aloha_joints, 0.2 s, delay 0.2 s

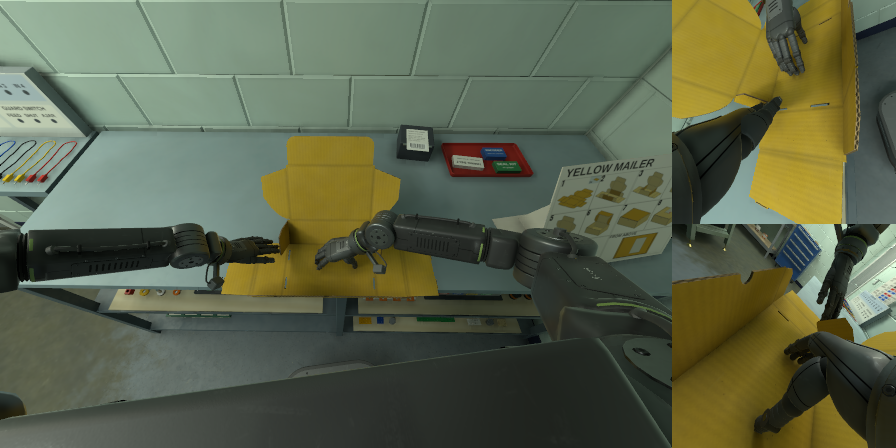R joints 45 39 -83 97 74 -39 -34, 408 -44 813, 1 4 -100, 12 99 4, 81, tips 12 -11 102, 18 89 104, 3 89 106, -11 90 102, -24 87 86. L joints 82 53 -126 110 56 -26 19, 414 183 844, -9 13 -99, -56 81 15, 23, tips 46 -88 62, 22 -120 82, 3 -126 89, -15 -122 82, -33 -103 72. Torso joints 801. Base. Head -7 56. Camera 121 -7 1459, 55 -7 -83, -12 -99 0
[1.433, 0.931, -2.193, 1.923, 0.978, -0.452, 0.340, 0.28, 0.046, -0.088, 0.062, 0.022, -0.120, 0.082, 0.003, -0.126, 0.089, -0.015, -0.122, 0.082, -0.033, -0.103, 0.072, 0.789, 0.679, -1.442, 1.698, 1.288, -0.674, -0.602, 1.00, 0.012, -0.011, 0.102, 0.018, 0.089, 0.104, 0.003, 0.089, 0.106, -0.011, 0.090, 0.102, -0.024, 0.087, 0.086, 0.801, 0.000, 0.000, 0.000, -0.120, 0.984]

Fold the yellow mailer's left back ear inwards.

[1.474, 0.625, -2.126, 1.843, 1.206, -0.779, 0.329, 0.30, 0.047, -0.088, 0.062, 0.024, -0.121, 0.077, 0.003, -0.128, 0.086, -0.015, -0.122, 0.082, -0.033, -0.103, 0.072, 0.785, 0.667, -1.451, 1.676, 1.292, -0.681, -0.611, 0.90, 0.012, -0.007, 0.103, 0.018, 0.089, 0.104, 0.005, 0.081, 0.108, -0.011, 0.090, 0.102, -0.024, 0.088, 0.086, 0.800, 0.000, 0.000, 0.000, -0.120, 0.984]
